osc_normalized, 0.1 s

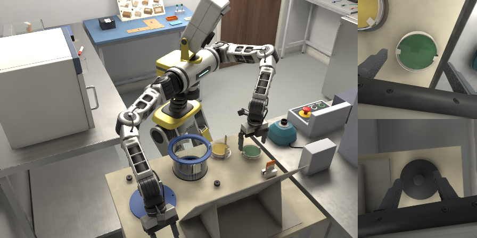R 468 -694 83, 46 -17 -87, -34 -94 0, 60. L 431 -62 62, 0 0 -100, 47 88 0, 110. Base. Camera 913 -1144 1061, -52 62 -59, 78 63 -3

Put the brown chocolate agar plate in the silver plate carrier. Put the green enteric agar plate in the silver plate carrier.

[0.003, 0.000, -0.006, 0.003, 0.002, -0.005, -0.09, 0.000, 0.000, 0.000, 0.000, 0.000, 0.000, -1.00, 0.000, 0.000, 0.000]
